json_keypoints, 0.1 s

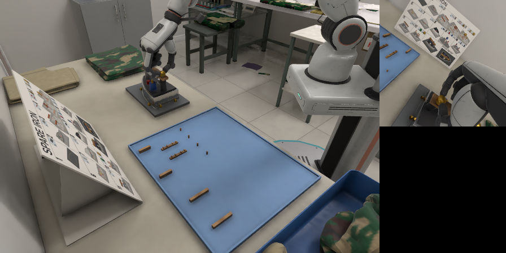R 720 104 132, 0 0 -100, 76 65 0, 6, tips 20 47 155, 29 85 157, 9 64 99, -14 59 88, -31 58 79. Base. Camera 537 955 551, 7 -79 -61, -100 -8 -2
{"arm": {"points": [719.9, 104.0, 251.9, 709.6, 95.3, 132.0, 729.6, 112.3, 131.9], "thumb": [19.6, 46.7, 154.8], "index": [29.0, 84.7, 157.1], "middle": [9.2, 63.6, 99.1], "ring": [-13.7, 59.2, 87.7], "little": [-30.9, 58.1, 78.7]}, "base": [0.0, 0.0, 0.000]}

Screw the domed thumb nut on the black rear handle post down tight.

{"arm": {"points": [719.6, 104.0, 251.8, 711.6, 97.4, 131.9, 726.9, 110.3, 131.8], "thumb": [26.0, 51.6, 152.3], "index": [26.9, 78.5, 154.2], "middle": [9.1, 63.6, 98.7], "ring": [-13.8, 59.2, 87.5], "little": [-30.7, 58.1, 78.8]}, "base": [0.1, 0.1, 0.000]}
